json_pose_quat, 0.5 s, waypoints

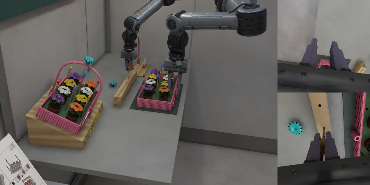R 566 -50 135, 1 0 -100, -100 0 -1, 11. L 239 459 282, 0 0 -100, 100 0 0, 30. Base. Camera 154 1691 834, 17 -88 -43, -98 -21 3
{"right": {"position": [0.566, -0.050, 0.135], "rotation": [0.002, -0.706, 0.708, -0.003], "gripper": 0.011}, "left": {"position": [0.239, 0.459, 0.282], "rotation": [0.000, -0.707, -0.707, 0.001], "gripper": 0.030}, "base": [0.000, 0.000, 0.000]}

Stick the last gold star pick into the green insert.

{"right": {"position": [0.566, -0.051, 0.202], "rotation": [0.003, -0.706, 0.708, -0.005], "gripper": 0.000}}
